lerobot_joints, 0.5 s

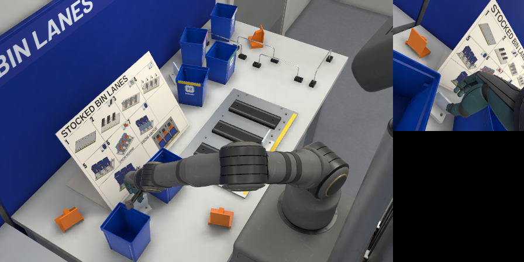R joints -66 51 -46 109 10 10 52, 504 146 85, 0 0 -100, 93 -37 0, 27, tips 13 20 105, 18 59 105, 4 59 106. Torso joints 593. Base. Camera -34 682 1159, 36 -57 -74, -85 -52 -1
{"j1.pos": -66.1, "j2.pos": 50.5, "j3.pos": -45.7, "j4.pos": 109.5, "j5.pos": 9.6, "j6.pos": 10.1, "j7.pos": 51.7, "grip.pos": 33, "thumb_x.pos": 12.9, "thumb_y.pos": 19.6, "thumb_z.pos": 104.9, "index_x.pos": 17.6, "index_y.pos": 58.8, "index_z.pos": 105.1, "middle_x.pos": 3.8, "middle_y.pos": 58.7, "middle_z.pos": 105.6, "t1.pos": 593.2, "forward.pos": 0.0, "left.pos": 0.0, "turn_left.pos": 0.0}

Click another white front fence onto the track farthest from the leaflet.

{"j1.pos": -63.7, "j2.pos": 57.0, "j3.pos": -42.1, "j4.pos": 107.3, "j5.pos": 11.5, "j6.pos": 6.1, "j7.pos": 53.3, "grip.pos": 33, "thumb_x.pos": 12.8, "thumb_y.pos": 19.2, "thumb_z.pos": 104.9, "index_x.pos": 17.6, "index_y.pos": 58.8, "index_z.pos": 105.0, "middle_x.pos": 3.8, "middle_y.pos": 58.8, "middle_z.pos": 105.5, "t1.pos": 593.2, "forward.pos": 0.0, "left.pos": 0.1, "turn_left.pos": 0.0}
